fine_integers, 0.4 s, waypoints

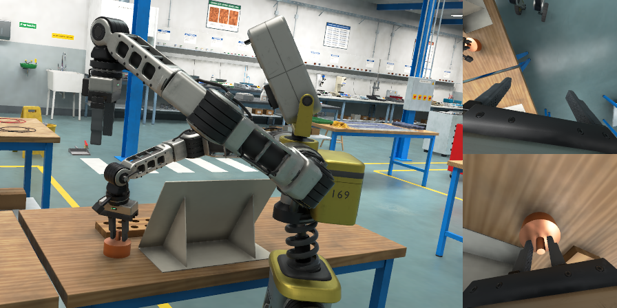R 511 -215 57, -7 -20 -98, 95 -32 0, 29. L 503 234 448, 0 0 -100, 0 100 0, 110. Base. Camera 302 1314 637, -7 -98 -18, -99 5 12
51124,-21504,5748,24504,17494,-2574,2900,50255,23421,44782,-11,31398,14,11000,0,0,0

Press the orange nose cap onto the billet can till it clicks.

51097,-21488,6468,24510,17486,-2565,0,50255,23421,44782,-11,31398,15,11000,0,-1,-2
